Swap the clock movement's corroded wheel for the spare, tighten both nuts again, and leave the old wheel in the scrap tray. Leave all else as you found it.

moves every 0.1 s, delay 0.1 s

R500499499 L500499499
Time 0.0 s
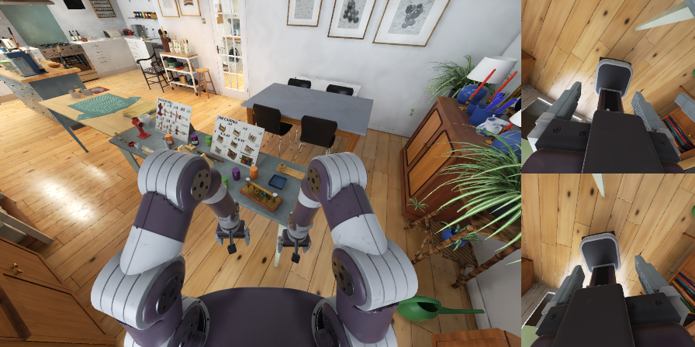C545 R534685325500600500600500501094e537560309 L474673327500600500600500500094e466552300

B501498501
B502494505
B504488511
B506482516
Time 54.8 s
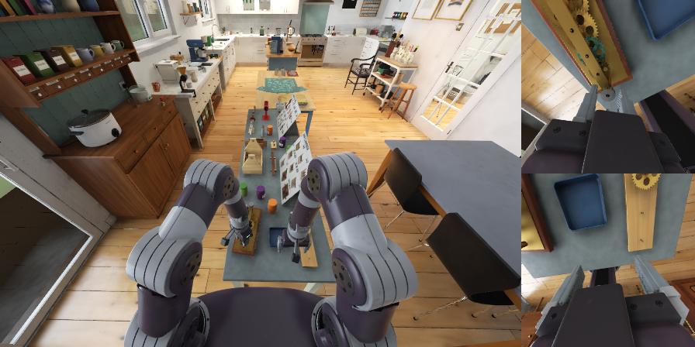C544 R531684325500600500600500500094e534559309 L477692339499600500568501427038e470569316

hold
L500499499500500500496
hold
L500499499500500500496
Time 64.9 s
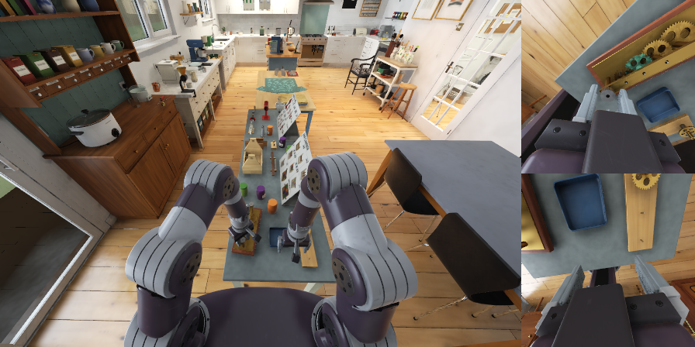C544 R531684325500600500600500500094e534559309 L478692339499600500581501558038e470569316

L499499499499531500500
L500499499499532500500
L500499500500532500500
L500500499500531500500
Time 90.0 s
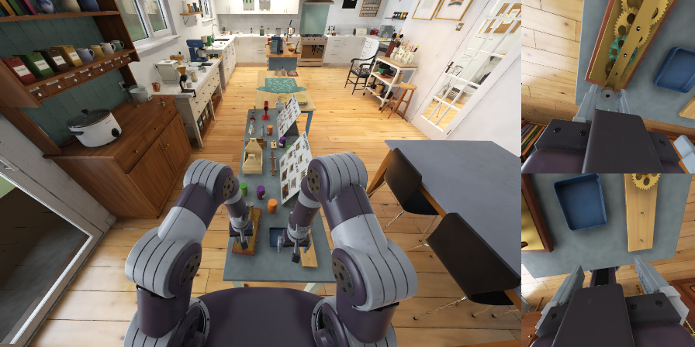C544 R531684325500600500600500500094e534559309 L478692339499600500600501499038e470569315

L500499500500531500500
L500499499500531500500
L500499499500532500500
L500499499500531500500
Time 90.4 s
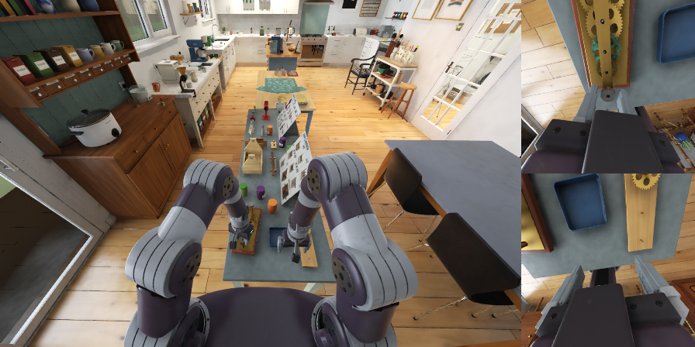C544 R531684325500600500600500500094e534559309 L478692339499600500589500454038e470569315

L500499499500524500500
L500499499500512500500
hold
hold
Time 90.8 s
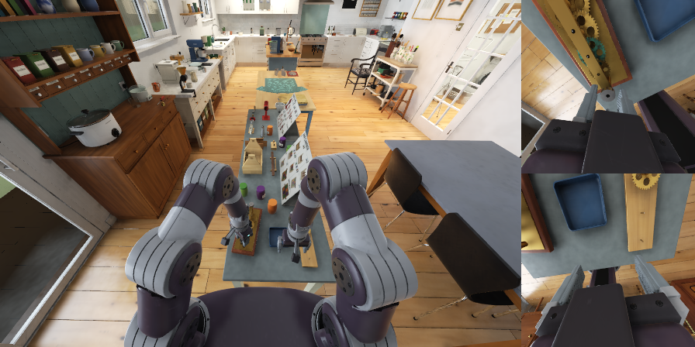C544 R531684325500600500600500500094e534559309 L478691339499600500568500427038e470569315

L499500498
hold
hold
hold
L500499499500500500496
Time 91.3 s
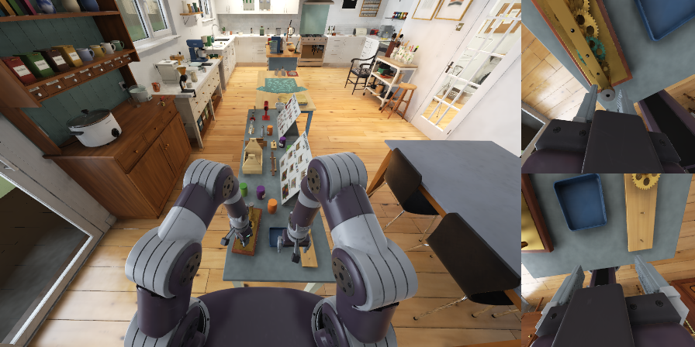C544 R531684325500600500600500500094e534559309 L478692339499600500569500427038e470569315

hold
L500499499500500500496
hold
L500499499501500500496
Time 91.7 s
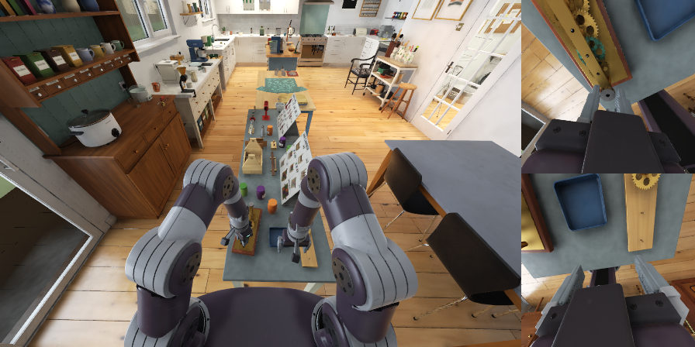C544 R531684325500600500600500500094e534559309 L478691338499600500569500427030e470569315

hold
L500499499500500500496
hold
L500500499500500500496
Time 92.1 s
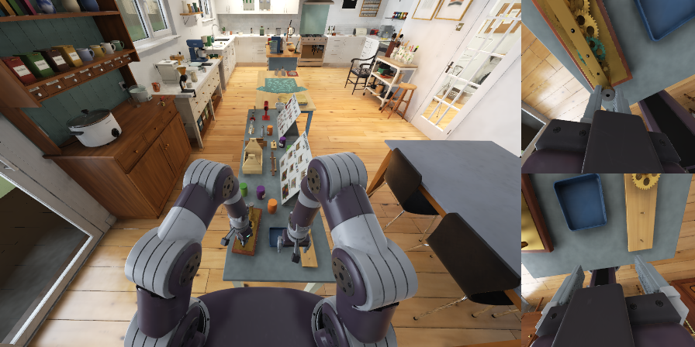C544 R531684325500600500600500500094e534559309 L478691339499600500569501427024e470569315

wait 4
L500499499
hold
hold
hold
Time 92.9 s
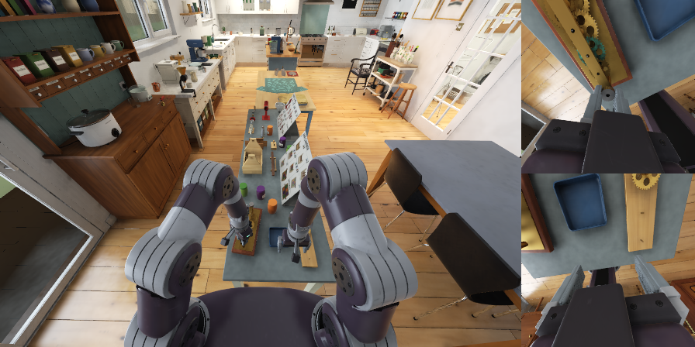C545 R531684325500600500600500500094e534559309 L478691338499600500568501427024e470569315

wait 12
L500499499500491500500
L500499499500475500500
L500499499500464500500
L500499499500460500500
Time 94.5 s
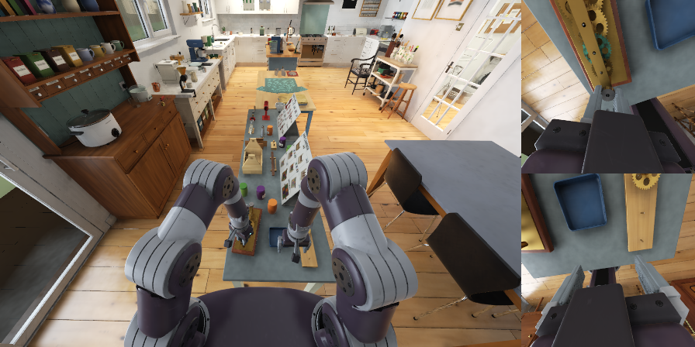C545 R531684325500600500600500500094e534559309 L478691338499600500584501445024e470569315

L500499499500459500500
L500499500500459500500
L500499500500460500500
L500499500501460500500
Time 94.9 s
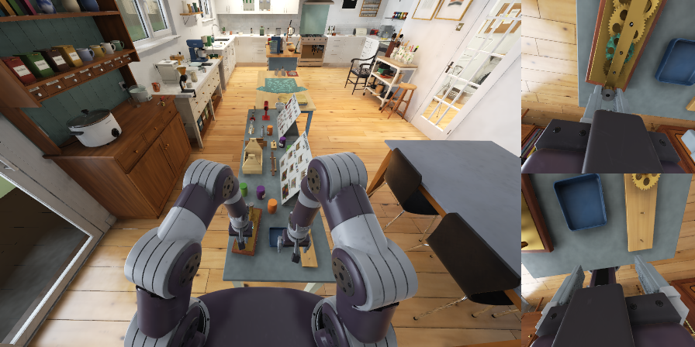C544 R531684325500600500600500500094e534559309 L478691338499600499600501502024e470569315

L500499499501460500500
L500499499500460500500
L500499499500459500500
L500499499501459500500
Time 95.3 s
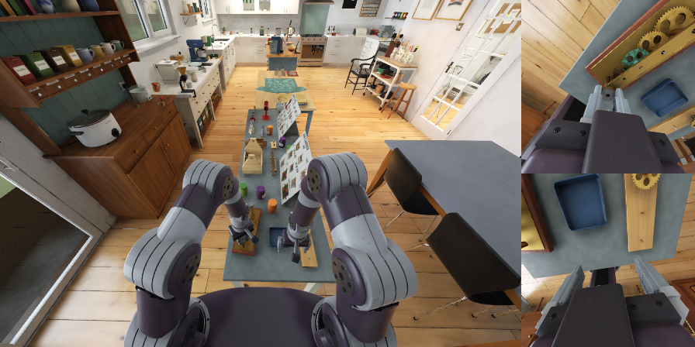C544 R531684325500600500600500500094e534559309 L478691339500600499582501557024e470569315

L500499500501459500500
L500499500500460500500
L500499500500460500500
L500499499500460500500
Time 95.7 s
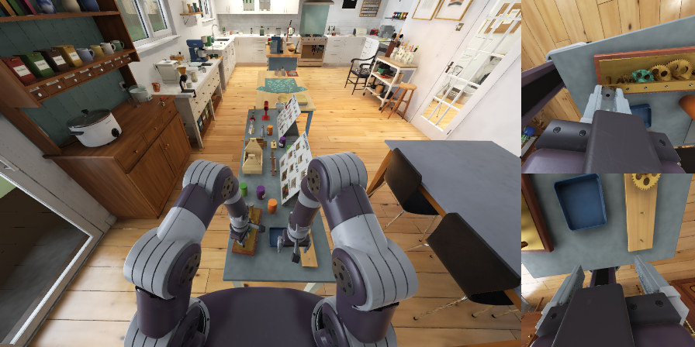C544 R531684325500600500600500500094e534559309 L478691339500600499535501594024e470569315

L499499499500459500500
L499499499500459500500
L500499499500459501500
L500499499500460501500
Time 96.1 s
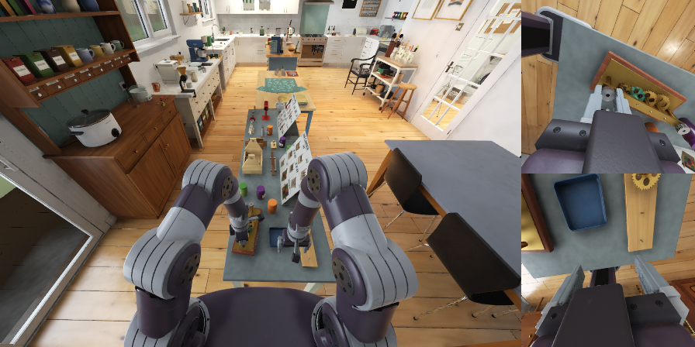C544 R531684325500600500600500500094e534559309 L478691339500600499476501597024e469569315

L500499499500460500500
L500499499501468500500
L500499499501484500500
hold
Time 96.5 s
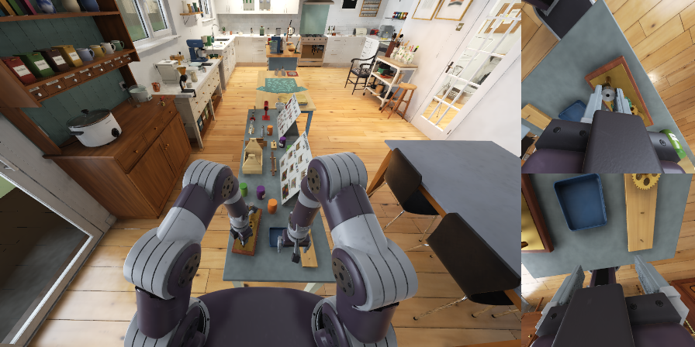C545 R531684325500600500600500500094e534559309 L478691339500600500432500574024e470569315

hold
L500499499500500500500
hold
L500498499
hold
L500499499
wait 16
L500499499500500500514
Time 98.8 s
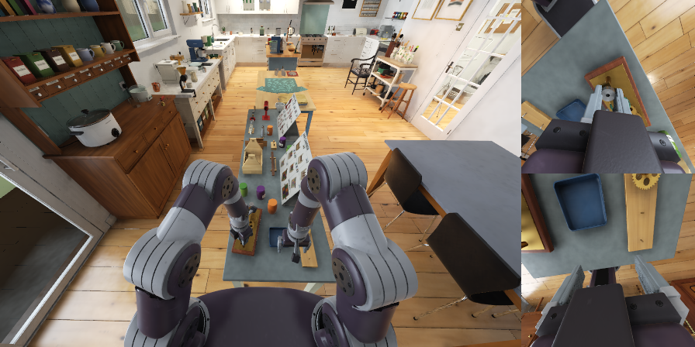C545 R531684325500600500600500500094e534559309 L478691339500600500431500573024e470569315

hold
hold
hold
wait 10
L500499499500507500500
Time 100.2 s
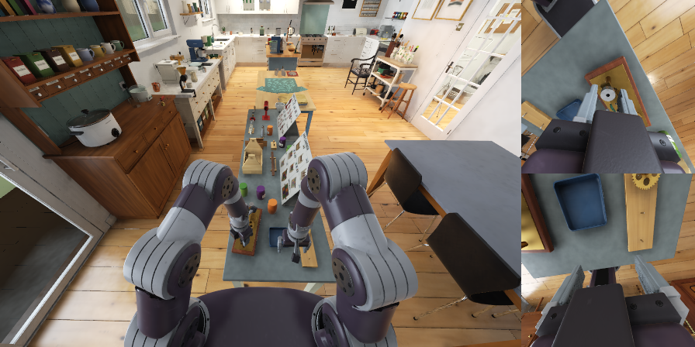C544 R531684325500600500600500500094e534559309 L478691339500600500431500573038e470569315

L500499499500519500500
L499499499500528500500
L499500499500532500500
L500500499500532500500
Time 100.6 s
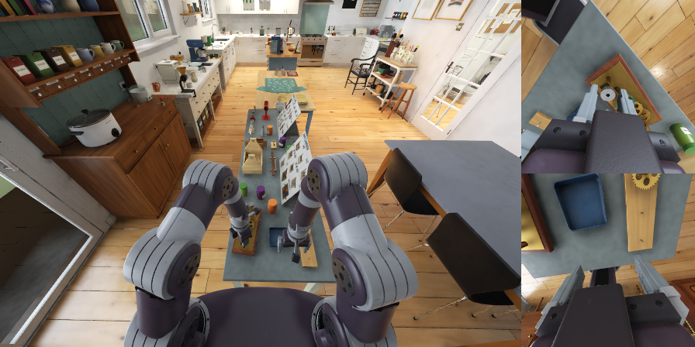C544 R531684325500600500600500500094e534559309 L478691339500600500450500587038e470569315

L500499499500531500500
L500499499500531500500
L500499499500531500500
L500499499500532500500
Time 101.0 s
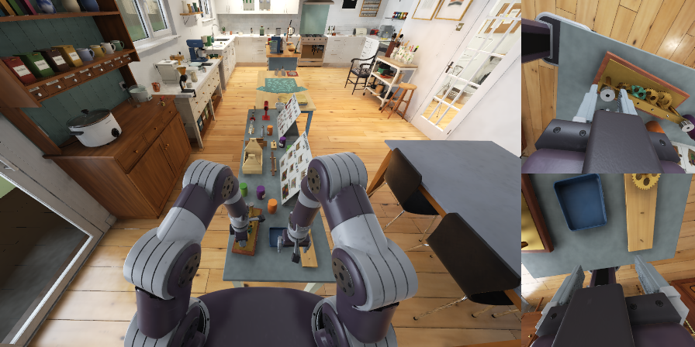C545 R531684325500600500600500500094e534559309 L478691339500600500495500600038e470569315

L500499499500532500500
L499499499500531499500
L499500499500531499500
L499500499500531500500
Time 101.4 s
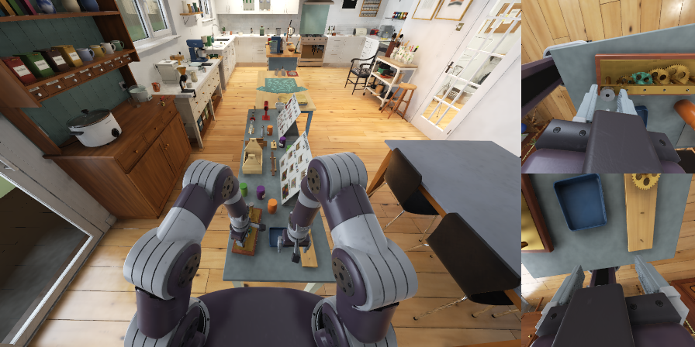C544 R531684325500600500600500500094e534559309 L478691339500600500540500591038e470569315

L500499499500531500500
L500499499500532500500
L500499499500532500500
L500499499500531500500
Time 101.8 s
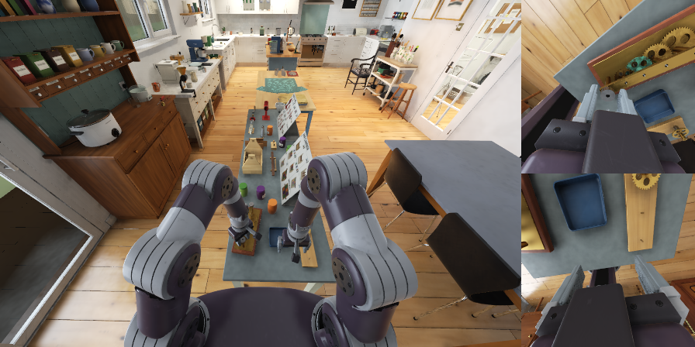C545 R531684325500600500600500500094e534559309 L478691339500600500577500564038e470569315

L500499499500531500500
L500499499500531500500
L500499499500531500500
L500499499500531500500
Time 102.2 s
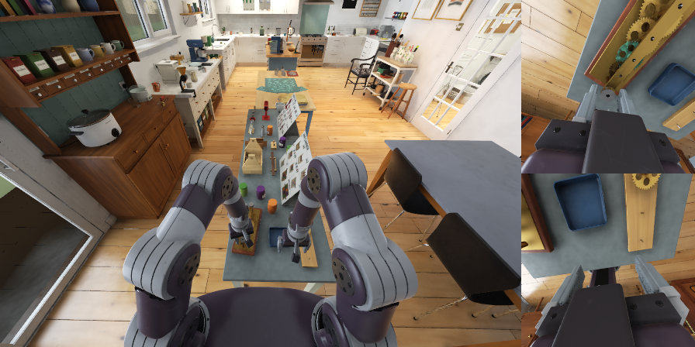C544 R531684325500600500600500500094e534559309 L478691339500600500597500522038e470569315

L500500499500531500500
L500500499500532500500
L500499499500532500500
L500499499500531500500
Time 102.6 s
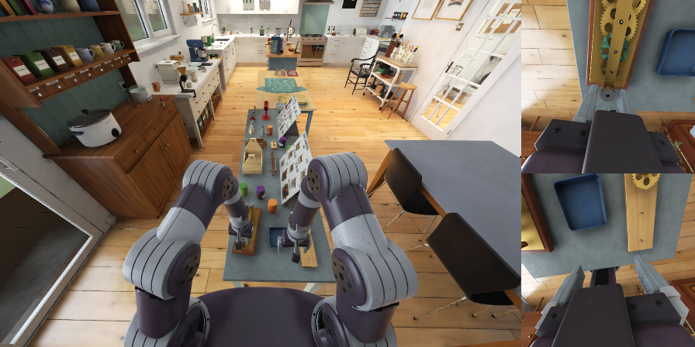C544 R531684325500600500600500500094e534559309 L478691339500600500597500476038e470569315

L500499499500531500500
L500499499500531500500
L500499499500525500500
hold
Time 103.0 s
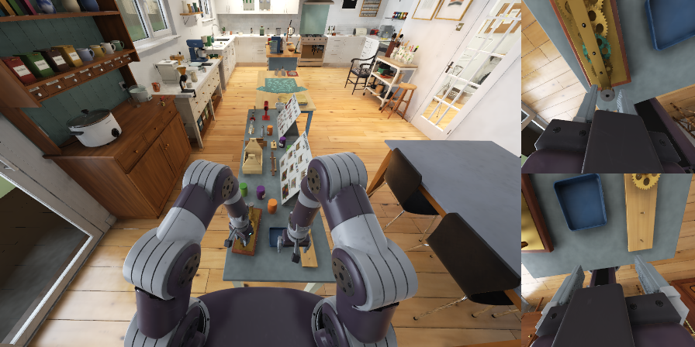C544 R531684325500600500600500500094e534559309 L478691339500600500576500435038e470569315

hold
L499499500501500500500
hold
L499499499500500500500
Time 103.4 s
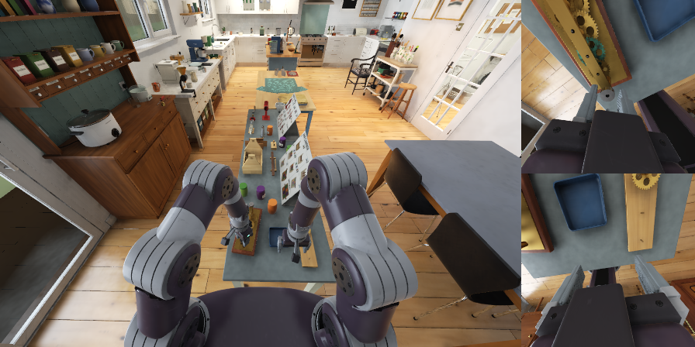C544 R531684325500600500600500500094e534559309 L478691339500600500569500427038e470569315

hold
hold
L500500499500500500496
hold
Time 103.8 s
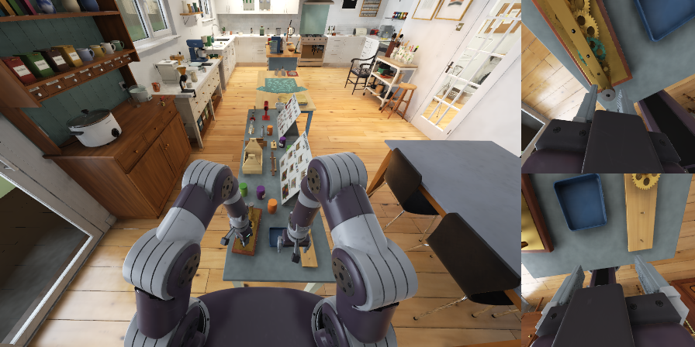C544 R531684325500600500600500500094e534559309 L478691339500600500569500427038e470569315

L500499499500500500496
L500499499500500500496
L500499499500500500496
L500499499500500500496
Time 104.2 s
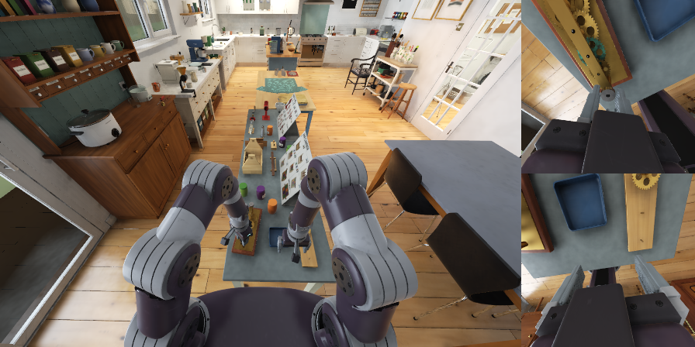C544 R531684325500600500600500500094e534559309 L478691339500600500569500427030e470569315

L500499499500500500496
L500499499500500500496
hold
L500500499500500500496
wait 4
L500499499
hold
hold
hold
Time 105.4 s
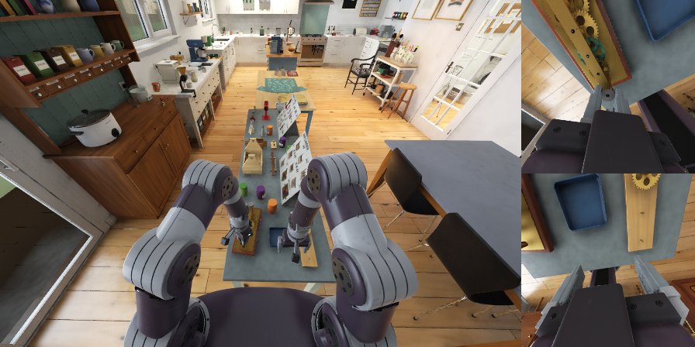C544 R531684325500600500600500500094e534559309 L478691339500600500569500427024e470569315

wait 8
L500499499501491500500
L500499499501475500500
L500499499500463500500
L500499499500460500500
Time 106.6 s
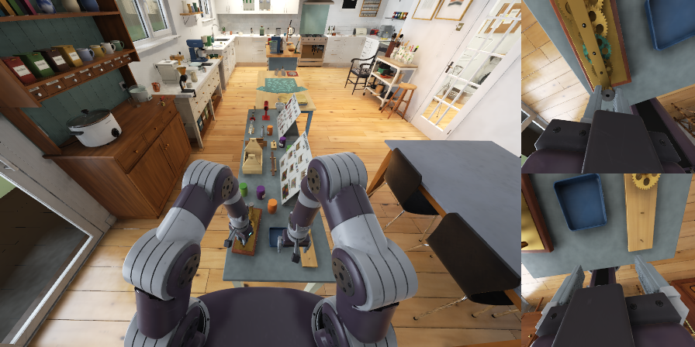C545 R531684325500600500600500500094e534559309 L478691339500600500580500439024e470569315

L500499499500460500500
L500499499500459500500
L500499499500459500500
L500499499500460500500
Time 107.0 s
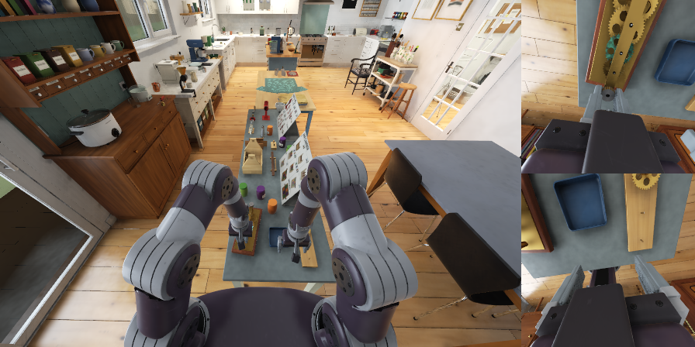C544 R531684325500600500600500500094e534559309 L478691339500600500600500502024e470569315

L500499499500460500500
L500499499500460500500
L500499499500459500500
L500499499500459500500
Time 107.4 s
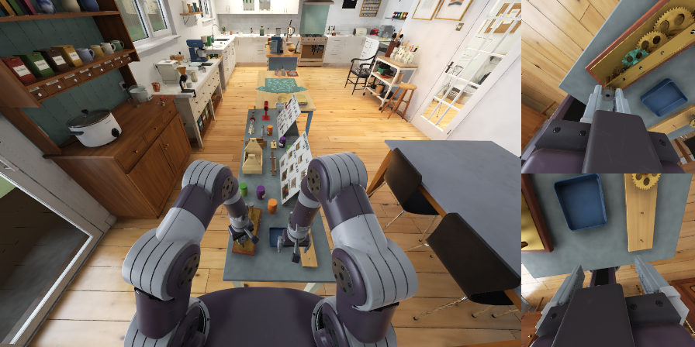C544 R531684325500600500600500500094e534559309 L478691339500600500582500558024e470569315

L500499499500459500500
L500499499500459500500
L500499499500460500500
L500499499500460500500
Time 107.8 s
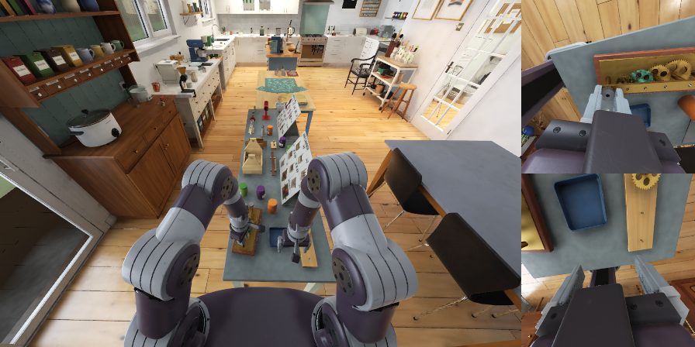C544 R531684325500600500600500500094e534559309 L478691339500600500534500594024e470569315

L500499499500460500500
L500499499500459500500
L500499499500459500500
L500499499500459500500
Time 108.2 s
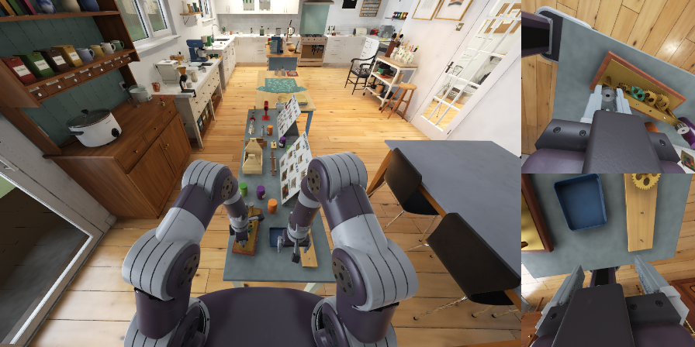C544 R531684325500600500600500500094e534559309 L478691339500600500475500597024e470569315

L500499499500460500500
L500499499500469500500
L500499499500485500500
hold
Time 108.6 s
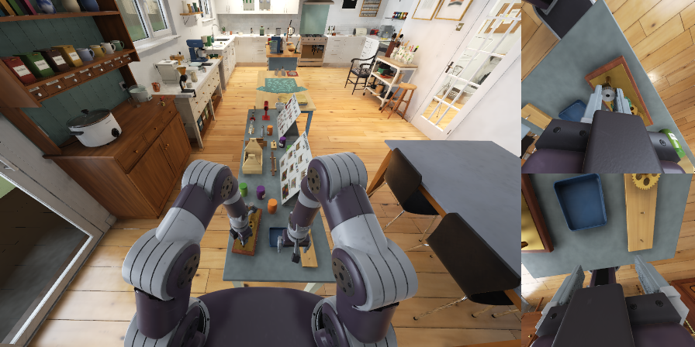C544 R531684325500600500600500500094e534559309 L478691339500600500432500574024e470569315

L500499499500499500500
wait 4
L500498499
hold
L500499499
hold
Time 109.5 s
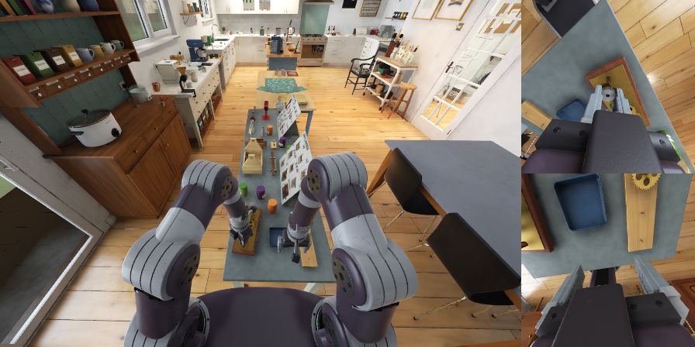C545 R531684325500600500600500500094e534559309 L478691339500600500431500572024e470569315

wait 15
L500499499500500500515
L500499499500500500514
hold
hold
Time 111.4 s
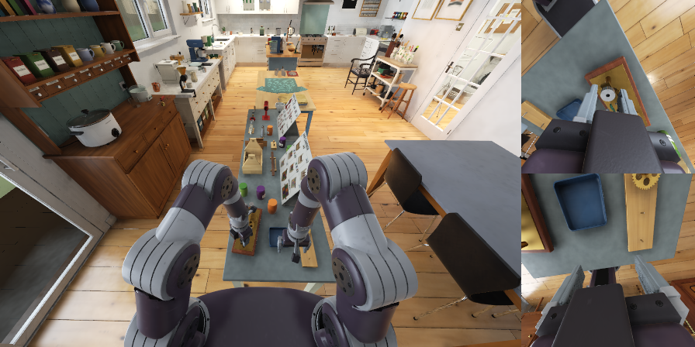C544 R531684325500600500600500500094e534559309 L478691339500600500431500572038e470569315

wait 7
L500499499500514500500
L500499499500529500500
L500500499500542500500
L500500499500551500500
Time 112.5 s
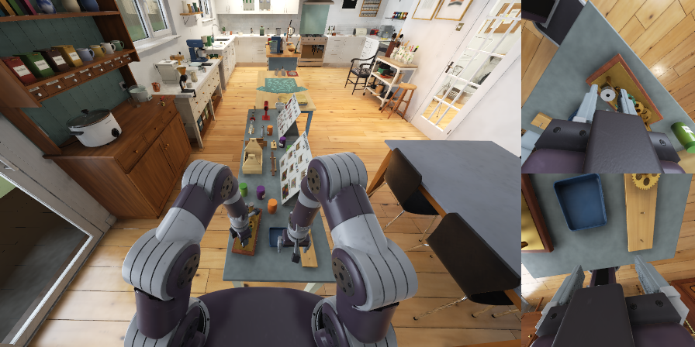C544 R531684325500600500600500500094e534559309 L478691339500600500454500589038e470569315

L499499499500556500500
L499499499500557500500
L500499499500557500500
L500499499500557500500
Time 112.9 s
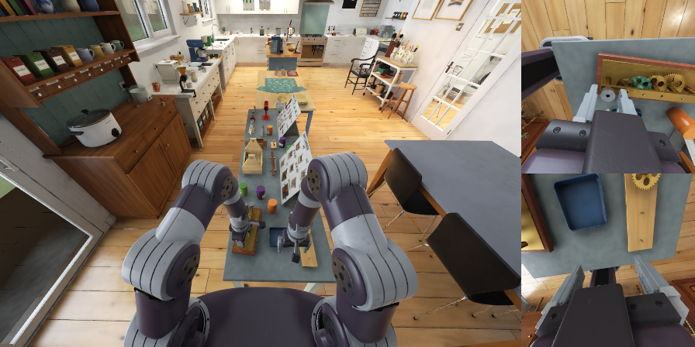C544 R531684325500600500600500500094e534559309 L478691339500600500533500594038e470569315

L500499499500557500500
L500499499500557500500
L500499499500557500500
L500499499500557500500
